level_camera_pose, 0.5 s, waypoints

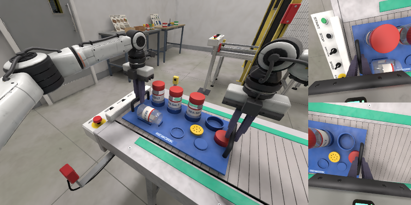R 259 331 264, 0 100 -1, 83 -1 -56, 14. L -67 342 485, 0 100 -1, 82 0 -57, 14. Base. Camera 389, 0 60 80, 100 0 0
R565583316500600499583499444014 L483585371500600499582500443014 B500500500

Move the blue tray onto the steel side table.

R564568316500600500583500444000 L484570371500600500583500444000
